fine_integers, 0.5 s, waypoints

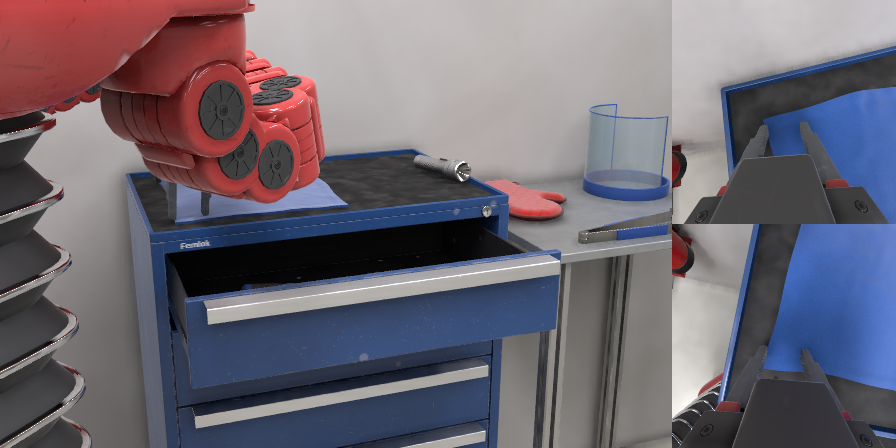R 616 205 978, 17 22 -96, 79 -62 0, 48. L 811 389 980, 44 32 -84, 59 -81 0, 46. Camera -561 -686 1399, 85 43 -30, 45 -89 -1
61629,20505,97830,-26926,-13089,-3809,4829,81114,38912,97995,-27195,-8799,-7987,4580

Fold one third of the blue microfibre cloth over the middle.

61603,20461,97460,-26932,-13089,-3795,4800,81189,38801,97752,-27196,-8797,-7981,4904
